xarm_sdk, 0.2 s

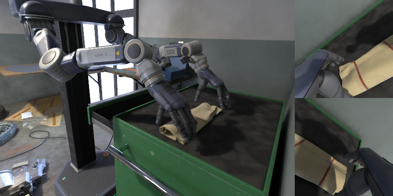R 751 -105 993, 3 5 -100, 100 1 3, 96, tips 15 -10 124, 21 103 125, 4 104 125, -13 104 122, -28 103 103. L 749 163 994, 3 -5 -100, -100 -1 -3, 96, tips 15 10 123, 21 -103 125, 4 -104 125, -13 -104 122, -27 -99 105. Base. Camera 964 -471 1233, -62 71 -34, 75 67 3
right.set_servo_cartesian([751.1, -105.0, 992.9, 178.2, -3.1, 90.5])
right.set_gripper_position(850)
right.move_thumb(14.9, -9.7, 123.6)
right.move_index(21.1, 103.3, 125.0)
right.move_middle(4.1, 104.0, 125.1)
right.move_ring(-12.8, 104.1, 121.8)
right.move_little(-28.3, 102.6, 103.3)
left.set_servo_cartesian([749.3, 163.0, 994.1, -178.2, -2.8, -89.6])
left.set_gripper_position(850)
left.move_thumb(14.6, 9.8, 123.4)
left.move_index(21.2, -102.9, 125.2)
left.move_middle(4.1, -103.6, 125.4)
left.move_ring(-12.5, -104.5, 121.8)
left.move_little(-27.4, -99.2, 105.0)
base.move(0.0, 0.0, 0.0)

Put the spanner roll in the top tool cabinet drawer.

right.set_servo_cartesian([750.9, -104.8, 978.9, 178.1, -3.0, 90.5])
right.move_thumb(14.9, -9.4, 123.9)
right.move_index(21.1, 103.6, 124.7)
right.move_middle(4.1, 104.3, 124.9)
right.move_ring(-12.8, 104.5, 121.7)
right.move_little(-28.4, 102.7, 103.3)
left.set_servo_cartesian([749.0, 163.2, 980.1, -178.1, -2.7, -89.6])
left.set_gripper_position(849)
left.move_thumb(14.6, 10.1, 124.3)
left.move_index(21.2, -104.0, 124.8)
left.move_middle(4.2, -103.8, 125.4)
left.move_ring(-12.5, -104.5, 121.9)
left.move_little(-28.3, -102.4, 102.8)
